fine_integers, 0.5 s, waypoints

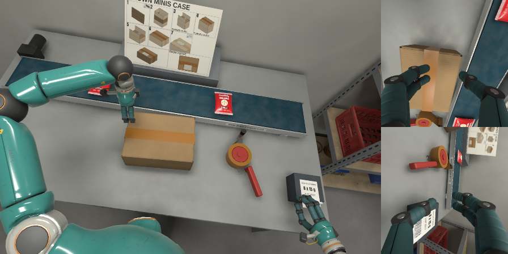R 393 -478 957, 80 40 -46, 42 18 89, 30, tips 0 -24 145, 12 23 147, -12 23 146. L 527 214 999, 1 0 -100, 95 32 0, 56, tips 0 37 146, 12 -36 146, -12 -36 147. Base. Camera 139 -43 1745, 47 3 -88, 27 -96 11
39334,-47778,95741,12333,19433,12021,3005,0,-2426,14514,1152,2279,14677,-1151,2300,14643,52697,21449,99889,18344,25429,4,5562,0,3680,14550,1152,-3601,14637,-1151,-3583,14660,0,0,0

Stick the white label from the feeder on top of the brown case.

36055,-58551,94503,14416,17149,10506,2999,0,-2437,14511,1152,2291,14671,-1152,2259,14643,52700,21446,99887,18348,25434,15,5567,0,3712,14554,1152,-3619,14589,-1152,-3547,14672,0,7,-2
